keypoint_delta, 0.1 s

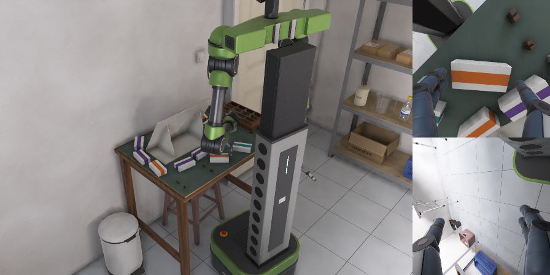R 579 1491 1770, 50 75 -42, -57 66 50, 126, tips 0 -75 146, 12 74 147, -12 74 147. L 69 1311 1813, 0 100 -3, -100 0 0, 120, tips 0 69 145, 12 -68 147, -12 -68 147. Base. Camera 2168, 0 55 83, 100 0 0

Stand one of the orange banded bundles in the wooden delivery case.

R500500500500500500500500500t500500500i500500500m500500500 L500495499504500500495500500t500500500i500499500m500499500 B500500500
